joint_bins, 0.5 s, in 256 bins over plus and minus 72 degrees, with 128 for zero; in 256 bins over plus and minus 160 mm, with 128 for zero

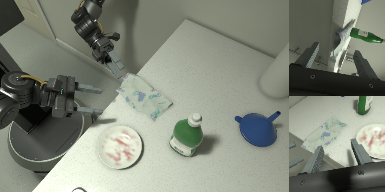R joints 69 16 -80 116 -40 -58 -75, 537 86 92, 65 59 -47, 67 -74 -1, 61. L joints 42 58 -107 136 66 -40 -62, 474 256 10, 91 -26 -31, 30 -8 95, 77. Torso joints 739. Camera 824 -94 651, -29 42 -86, 82 57 1

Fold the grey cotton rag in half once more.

128 128 128 128 128 128 128 140 134 124 130 122 121 122 136 177 128
